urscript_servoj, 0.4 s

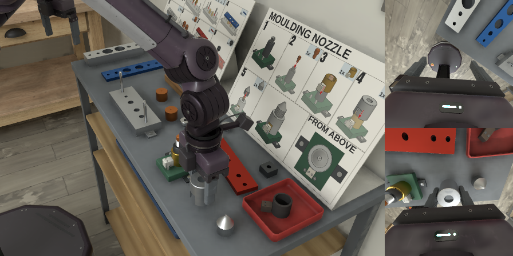R joints 26 126 -84 94 -35 28 -76, 123 -686 45, 0 0 -100, -48 -88 0, 49. L joints 114 8 -106 108 -71 19 -170, 374 -32 129, 0 0 -100, 0 -100 0, 110. Torso joints 721. Base. Camera -350 -953 611, 68 42 -60, 53 -85 1
servoj([0.4539, 2.1953, -1.4688, 1.6360, -0.6162, 0.4938, -1.3275]) # right
rq_move(142) # right
servoj([1.9975, 0.1464, -1.8438, 1.8924, -1.2388, 0.3349, -2.9682]) # left
rq_move(0) # left
set_torso([0.721])
set_base([0.000, 0.000, 0.0000])

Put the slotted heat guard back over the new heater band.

servoj([0.4420, 2.3032, -1.3905, 1.6720, -0.6957, 0.5687, -1.3507]) # right
rq_move(156) # right
servoj([1.9983, 0.1466, -1.8431, 1.8921, -1.2394, 0.3362, -2.9686]) # left
set_base([0.000, 0.000, 0.0003])
